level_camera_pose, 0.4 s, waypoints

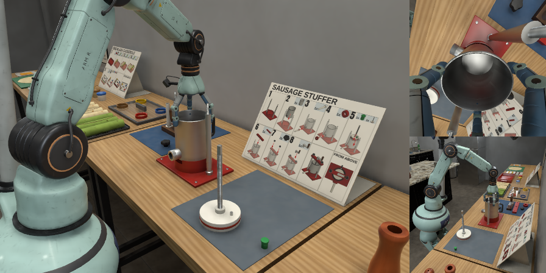R -52 378 1042, 0 100 0, 78 0 62, 113, tips 0 -67 147, 56 31 147, -54 30 147. Base. Camera 566, -1 40 92, 100 3 0
R487594510500600500578500562113t500500500i500500500m500500500 B500500500

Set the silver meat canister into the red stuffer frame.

R487595510500600500578500562098t501531499i457473492m542476492
